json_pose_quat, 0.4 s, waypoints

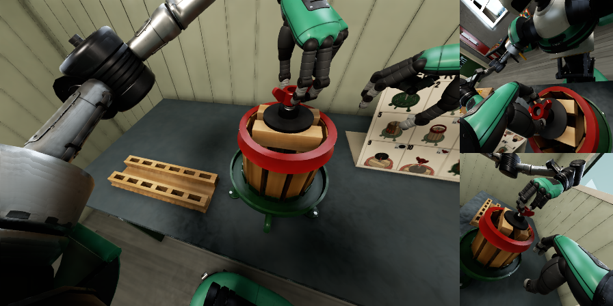R 521 -125 277, 10 29 -95, 31 90 31, 61, tips 15 9 124, 24 84 126, 6 85 126, -10 40 66, -21 39 60. L 472 46 322, 0 0 -100, 75 67 -1, 29, tips 15 -24 124, 24 -68 126, 5 -67 126, -10 -42 56, -22 -42 51. Base. Camera 178 34 466, 60 32 -74, 38 -92 -9
{"right": {"position": [0.521, -0.125, 0.277], "rotation": [0.026, 0.164, 0.974, 0.155], "gripper": 0.061, "thumb": [0.015, 0.009, 0.124], "index": [0.024, 0.084, 0.126], "middle": [0.006, 0.085, 0.126], "ring": [-0.010, 0.040, 0.066], "little": [-0.021, 0.039, 0.060]}, "left": {"position": [0.472, 0.046, 0.322], "rotation": [0.002, -0.409, -0.913, 0.002], "gripper": 0.029, "thumb": [0.015, -0.024, 0.124], "index": [0.024, -0.068, 0.126], "middle": [0.005, -0.067, 0.126], "ring": [-0.010, -0.042, 0.056], "little": [-0.022, -0.042, 0.051]}, "base": [0.000, 0.000, 0.000]}

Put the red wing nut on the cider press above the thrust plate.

{"right": {"position": [0.521, -0.125, 0.278], "thumb": [0.015, 0.008, 0.124], "index": [0.024, 0.085, 0.126], "little": [-0.021, 0.039, 0.059]}, "left": {"position": [0.465, 0.040, 0.327], "rotation": [0.002, -0.407, -0.913, 0.000], "gripper": 0.037, "thumb": [0.015, -0.018, 0.124], "index": [0.024, -0.075, 0.126], "middle": [0.005, -0.073, 0.126], "little": [-0.021, -0.042, 0.051]}}
